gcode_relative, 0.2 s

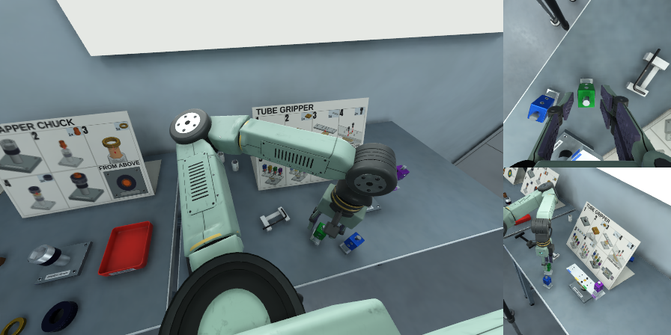R 376 -253 80, 0 1 -100, 75 66 1, 46. Base. Head -12 48. Camera 233 -17 540, 65 -14 -74, -21 -98 0

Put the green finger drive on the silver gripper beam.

G91 G1 X0.2 Y-0.1 Z-11.3
